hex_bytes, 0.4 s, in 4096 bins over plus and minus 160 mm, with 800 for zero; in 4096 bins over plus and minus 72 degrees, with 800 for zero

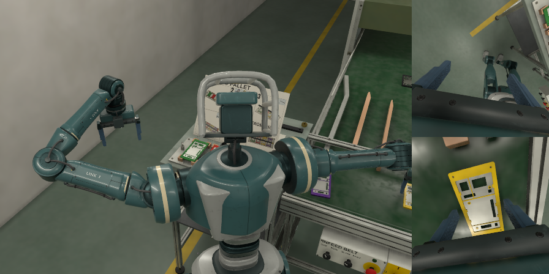R 824 1097 1053, 1 100 -1, 90 -1 -44, 87. L -305 790 1034, 1 100 -1, 96 0 27, 110. Base. Camera 1121, -1 60 80, 100 1 0

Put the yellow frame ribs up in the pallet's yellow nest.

8017F88798037FB7FA361800800800800800800000800800800
